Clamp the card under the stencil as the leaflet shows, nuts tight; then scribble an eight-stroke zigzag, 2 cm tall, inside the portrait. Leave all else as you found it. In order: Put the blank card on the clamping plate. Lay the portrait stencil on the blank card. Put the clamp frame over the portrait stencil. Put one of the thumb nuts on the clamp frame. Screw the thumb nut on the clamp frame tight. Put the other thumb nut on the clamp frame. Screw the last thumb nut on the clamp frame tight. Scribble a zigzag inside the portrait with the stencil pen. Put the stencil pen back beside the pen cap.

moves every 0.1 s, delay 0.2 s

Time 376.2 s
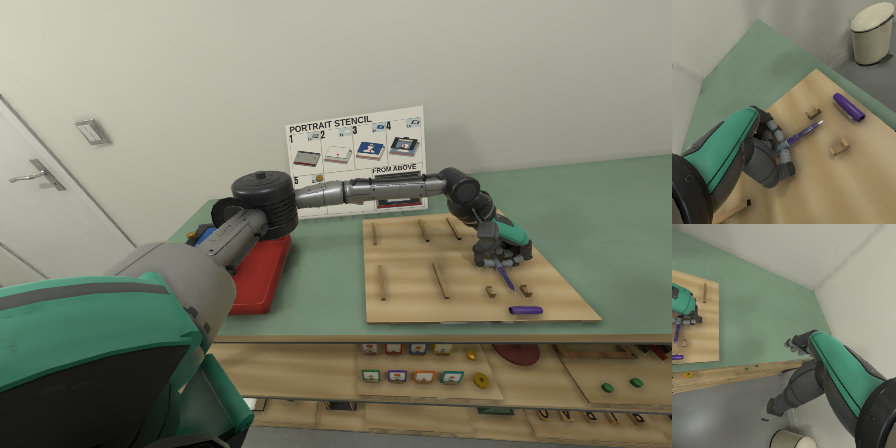C536 R607542275500600500564500577096t515488623i521606624m504606625r487607622l472604602e611540187 L571602331500600500401500511003t517467606i518441608m506456574r490460566l479461560e463545327 E541526

Lt500500499i500501499m500500499
Lt501498498i501503498m500500497r500500497l500500497
Ll501500497
Lt501497498m500500497r500500497
Lt500497499m500500497r500500497l501499497
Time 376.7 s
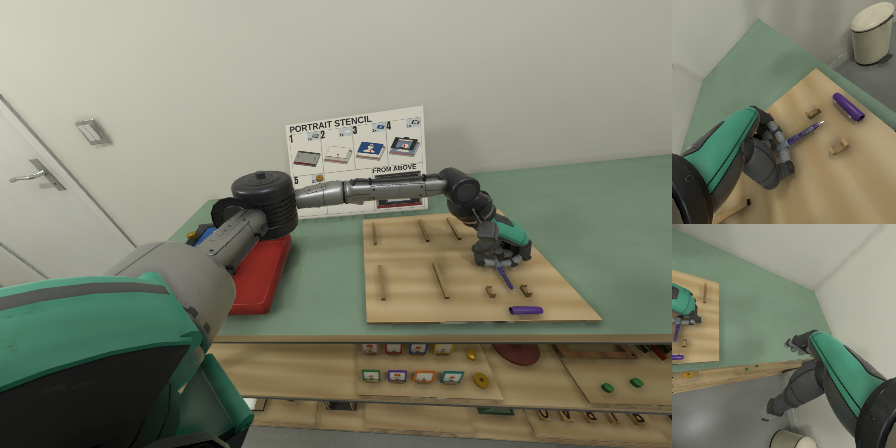C536 R607542275500600500564500577096t515488623i521606624m504606625r487607622l472604602e611540187 L570602331500600500401500511001t518466606i519443607m506456572r490460563l479461557e463545327 E541526

Li500503499m500500497
Lm500500497r500500497
L500499500t500497499m500500497r500500497l500500498
hold
L500497500m500500497r500499498l500499498
